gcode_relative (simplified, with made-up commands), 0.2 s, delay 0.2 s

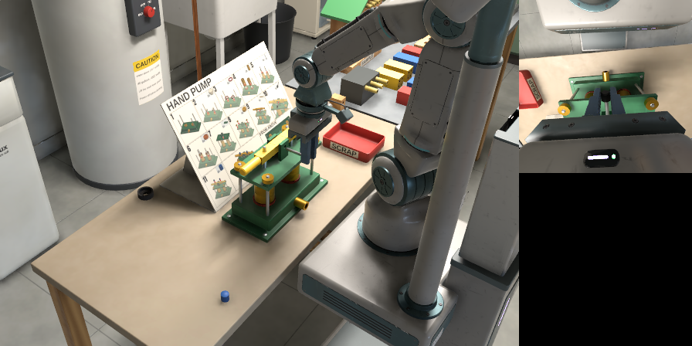R 292 14 182, 0 0 -100, -5 100 0, 16. Base. Camera -292 920 965, 49 -62 -61, -78 -63 0

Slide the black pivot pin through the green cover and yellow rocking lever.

G91 G1 X3.5 Y1.0 Z0.1 A0.0 B0.0 C0.0 S0.0
